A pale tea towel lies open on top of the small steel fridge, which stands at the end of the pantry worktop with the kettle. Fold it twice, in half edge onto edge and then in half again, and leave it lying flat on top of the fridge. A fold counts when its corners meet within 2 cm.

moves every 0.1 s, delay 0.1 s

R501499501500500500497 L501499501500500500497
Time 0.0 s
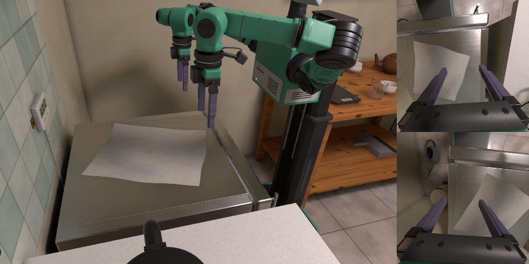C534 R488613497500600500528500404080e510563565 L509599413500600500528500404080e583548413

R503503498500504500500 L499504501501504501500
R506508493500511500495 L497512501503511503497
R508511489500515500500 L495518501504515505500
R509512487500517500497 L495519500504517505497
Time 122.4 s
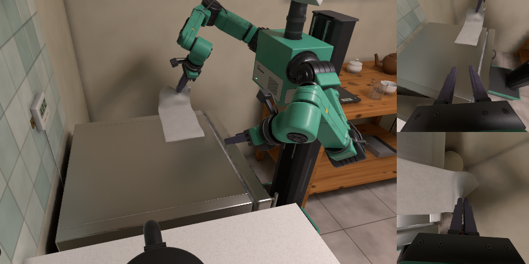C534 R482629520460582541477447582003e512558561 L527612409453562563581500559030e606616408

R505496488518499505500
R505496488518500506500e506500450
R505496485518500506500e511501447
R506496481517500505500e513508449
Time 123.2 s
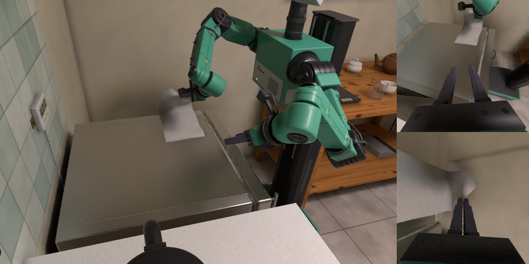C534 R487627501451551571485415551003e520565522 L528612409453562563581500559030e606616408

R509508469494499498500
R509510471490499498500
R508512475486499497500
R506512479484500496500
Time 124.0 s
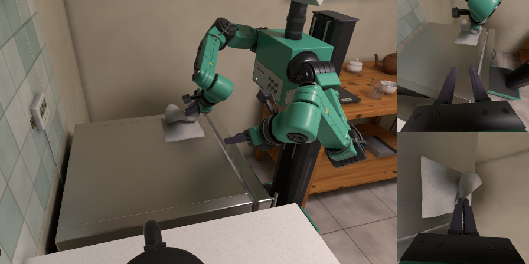C534 R493634482455570555480432570003e522569518 L527612409453562563581500559030e606616408

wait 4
R501499502
hold
hold
R501505490495500499500
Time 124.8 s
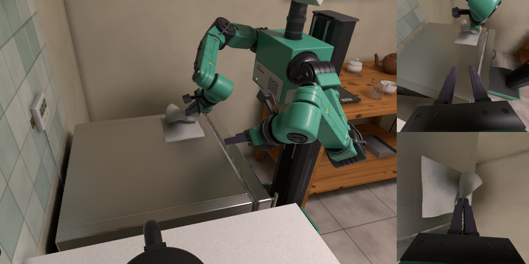C534 R493634482455570555480432570003e522569518 L528612409453562563581500559030e606616408

R501511480491500497500
R502515479492500497500
R501516483493500498500
R501516488494499499500
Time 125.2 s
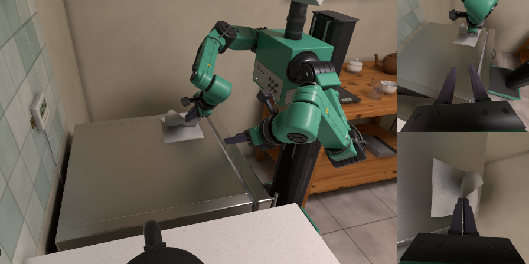C534 R494640474458577548478440577003e524574515 L527612409453562563581500559030e606616408

R501515493495499500500
R501509497
R501504499
hold
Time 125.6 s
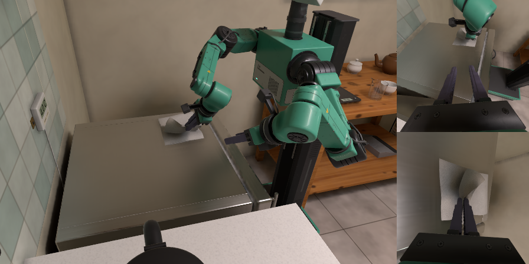C534 R494644472458579544478443579003e524576514 L528612409453562563581500559030e606616408

hold
hold
R501500501499500499500
R501500501
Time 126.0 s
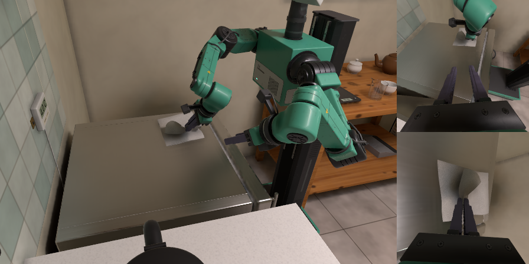C534 R494645471458579544477444580003e524576514 L528612409453562563581500559030e606616408

hold
hold
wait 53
R501501499496500498517
R502501496492500497529
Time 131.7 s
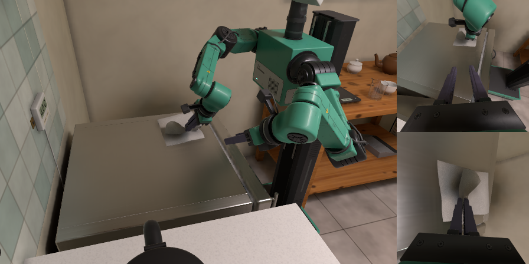C534 R494645471458580543477445580003e523576515 L528612409453562563581500559030e606616408

R503500495490499497500
R502499495490500497514
R502499495490500497500
R503500495490500497512
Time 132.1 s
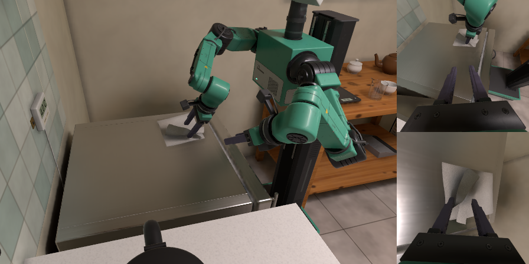C534 R494645468462587531475458587044e519573520 L527612409453562563581500559030e606616408

R503500495490500497500
R502500494490500497512
R502500494490500497500
R502501495491500497500
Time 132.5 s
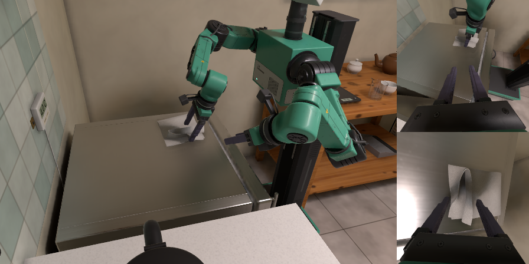C534 R495645465466592518473472592068e516572525 L528612409453562563581500559030e606616408

R502500498494500498500
hold
hold
hold
